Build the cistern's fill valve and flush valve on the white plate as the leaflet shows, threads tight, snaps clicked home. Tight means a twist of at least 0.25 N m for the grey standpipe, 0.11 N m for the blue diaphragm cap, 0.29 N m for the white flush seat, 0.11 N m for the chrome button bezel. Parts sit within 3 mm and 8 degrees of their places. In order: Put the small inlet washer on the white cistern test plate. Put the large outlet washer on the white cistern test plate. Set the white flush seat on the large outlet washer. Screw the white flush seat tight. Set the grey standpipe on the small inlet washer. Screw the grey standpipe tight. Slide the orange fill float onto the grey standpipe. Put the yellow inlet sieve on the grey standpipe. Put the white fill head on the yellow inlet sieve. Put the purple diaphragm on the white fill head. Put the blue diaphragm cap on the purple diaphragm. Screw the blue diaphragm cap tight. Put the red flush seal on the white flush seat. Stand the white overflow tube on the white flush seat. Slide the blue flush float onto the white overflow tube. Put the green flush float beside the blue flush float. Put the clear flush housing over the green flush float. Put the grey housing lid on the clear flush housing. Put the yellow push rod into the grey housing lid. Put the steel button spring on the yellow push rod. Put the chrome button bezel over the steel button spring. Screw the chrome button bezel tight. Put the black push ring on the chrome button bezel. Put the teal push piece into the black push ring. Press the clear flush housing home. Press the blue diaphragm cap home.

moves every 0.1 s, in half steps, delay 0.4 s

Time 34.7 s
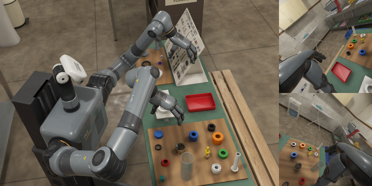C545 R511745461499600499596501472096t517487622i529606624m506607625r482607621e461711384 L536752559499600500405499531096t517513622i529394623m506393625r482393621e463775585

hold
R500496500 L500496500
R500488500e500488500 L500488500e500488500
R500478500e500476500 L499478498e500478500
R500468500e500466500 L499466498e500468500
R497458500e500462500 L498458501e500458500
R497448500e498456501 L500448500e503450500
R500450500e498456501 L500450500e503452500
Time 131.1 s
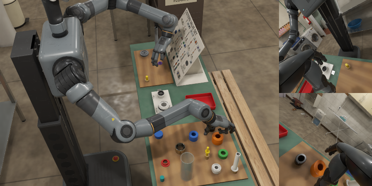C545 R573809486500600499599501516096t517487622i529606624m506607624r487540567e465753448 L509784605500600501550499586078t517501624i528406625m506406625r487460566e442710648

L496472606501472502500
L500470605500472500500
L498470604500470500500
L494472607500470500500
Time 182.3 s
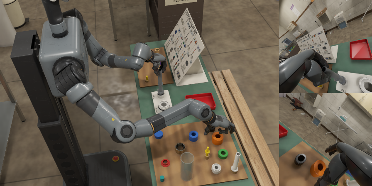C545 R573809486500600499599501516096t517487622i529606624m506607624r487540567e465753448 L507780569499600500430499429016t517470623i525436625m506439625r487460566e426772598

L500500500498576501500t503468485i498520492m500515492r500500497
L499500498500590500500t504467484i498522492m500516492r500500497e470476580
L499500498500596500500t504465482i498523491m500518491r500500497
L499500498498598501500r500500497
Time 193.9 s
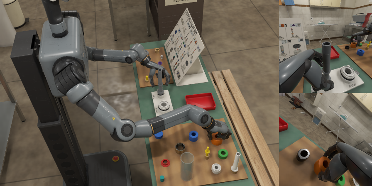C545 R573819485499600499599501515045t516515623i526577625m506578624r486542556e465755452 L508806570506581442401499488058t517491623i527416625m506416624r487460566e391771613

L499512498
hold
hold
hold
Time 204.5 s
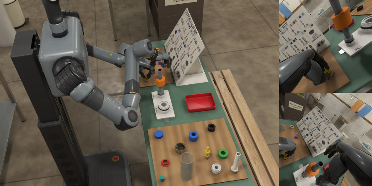C545 R510772563500600500582501557074t517501624i528592625m506592625r487540566e467758467 L488818604499600499401499488006t517467623i524442625m506446624r487458557e377761625

R545528405500526500500 L500448500
R545530405499528498500e473498448 L502440496501498502500
R545530405499528498500 L507426485501494502500
R544528403498526501500 L513412474500492500500
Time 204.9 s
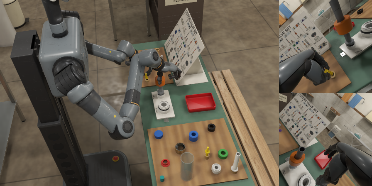C545 R519776544499600500591501542074t517501624i528592625m506592625r487540566e462760458 L488811603499600499401499488006t517467623i524442625m506446624r487458557e377760627

R543526404498526501500 L522410462500492500500
R541528402499526498500 L530414452500492500500t501492498i499507498r500499499
R544528403499526498500 L534418444500492500500t501491498m500503499
R546528402500528500500 L537424438500494500500t501490498
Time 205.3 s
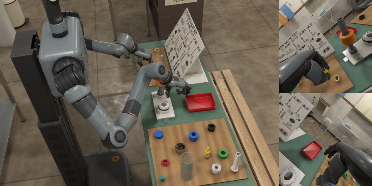C545 R529783521499600500598501521074t517501624i528592625m506592625r487540566e454760445 L489794601499600499401499484006t517467623i524442625m506446624r487458557e381760629

R543526401500528500500e487490475 L539428434501494502500
R542528400500526500500e490488475 L541430432500492503500t501490497
R543530401500526500500e492492481 L541436430498492501500
R544530403499526498500e496494488 L538448432500494500500
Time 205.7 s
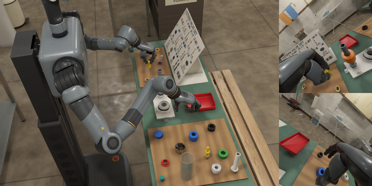C545 R538788503499600500600501504074t517501624i528592625m506592625r487540566e450759439 L495778591500600499402500479006t517467623i524443625m506446624r486457556e395764627

R545528405497526500500 L529472448500496500500
R547528403498528501500 L521494463500496500500
R547526406500528500500 L510502483
R545526407499526498500 Lt501494498i500506498m500502499
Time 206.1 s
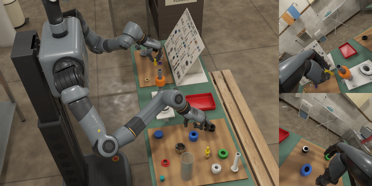C545 R548795478499600500598502482074t517501624i528592625m506592625r487540566e448757434 L504763574499600500404499473005t517466623i524442625m506446625r486457556e426766616

R542532410499524498500
R536536416499524498500
R525540438499520498500 L502500499r500500501
R516536464499514498500
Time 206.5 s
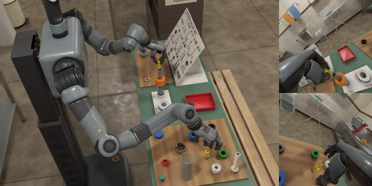C545 R557801460498600500593502464074t517501624i528592625m506592625r487540566e449756434 L507762569499600500404499471005t517466623i524442625m506446625r486457556e431766613

R507522485499508498500
L498500501
hold
hold
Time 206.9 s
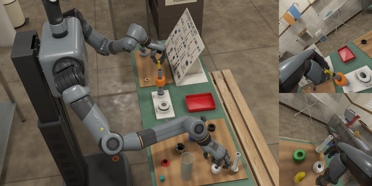C545 R564810443498600501586502449074t517501624i528592625m506592625r487540566e454755437 L507762569499600500404499471006t517467623i524443625m506446625r486457557e431766613

hold
hold
R501500502
hold
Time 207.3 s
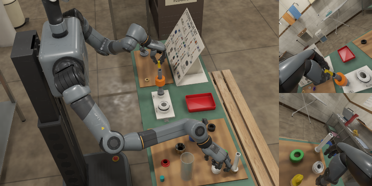C545 R564810443499600500585501448074t517501624i528592625m506592625r487540566e454756438 L507762569499600499404499471006t517467623i524443625m506446625r486457557e431766613

R501500502
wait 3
R500522503498500501500t500505500i500496500m500495500e504498502 L501512502
R500544503 L502522503498500501500
R501548502m500495500 L502526503
R500538503t500501500i500501500m500500499 L502524499
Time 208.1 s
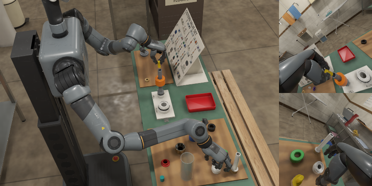C545 R564810443499600500585501448074t517501624i528592625m506592625r487540566e454756438 L507762569499600500404499471006t517467623i524443625m506446625r486457557e431766613

R498520501t500505500i500498500m500497500 L500520497
Rt500501500i500499500m500499500 L500514500
Rt500503500m500498500 L498508501
Rt501511500i500495500m500495500r500500498
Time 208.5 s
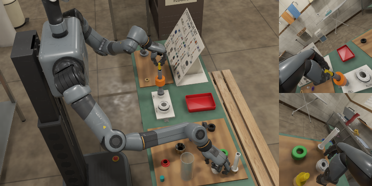C545 R565819444498600499585501448066t517506624i527589625m506587625r487540566e455756440 L508767570498600499404498471006t517467623i524443625m506446625r486457557e429767613

Rt500499500i500498500m500501500r500500501
Rm500501500r500500501
Rm500503500
hold
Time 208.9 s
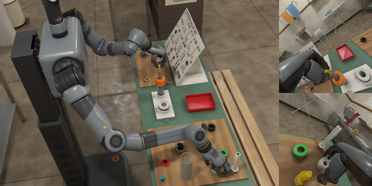C545 R564820444498600499585501448059t517510624i527587625m506585624r487540566e455757441 L508769570498600499404498471006t517467623i524443625m506446625r486457557e427767614

Rt500499500
hold
hold
Rt500505500i500496500m500495500 L500512500e493498507
L500522500e487500509
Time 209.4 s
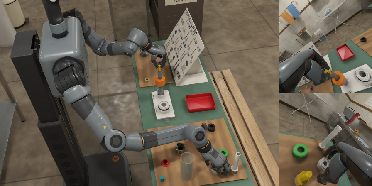C545 R564820444498600499585501448062t517507624i527586625m506586625r487540567e455757441 L508769570498600499404498471006t517467623i524443625m506446625r486457557e427767614

Ri500496500m500495500 L498524501e487502506
Rt500504500i500496500m500495500 L498518501
Rt500504500i500495500m500495500
Rt500504500i500495500m500495500 Lt502493499i499506498
Rt500504500i500495500m500495500 Lt502492498i499507498
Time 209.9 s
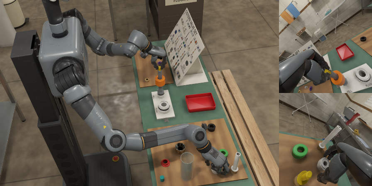C545 R564820444498600499585501448054t517511624i527582625m506581625r487540567e455757441 L508773570498600499404498471006t517467623i524443625m506446625r486457557e425767615

Rt500504500i499495500m500495500 Lt502491497i499507497r500500499
Rt500504500i499494500m500495500 Lt502490497i499508497m500502499
Rt500504500i499494500m500495500
Rt500505500i499494500m500495500
